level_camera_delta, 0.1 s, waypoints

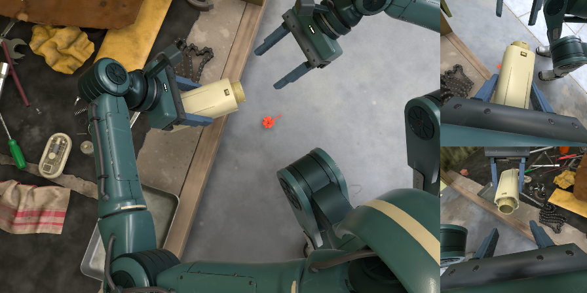R 95 693 295, -68 65 -35, -46 0 89, 66. L -41 717 228, 66 75 7, 28 -15 -95, 63. Camera 1148, 0 98 20, 100 0 0

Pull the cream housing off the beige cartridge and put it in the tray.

R492499495501500499500 L503492499498481496490
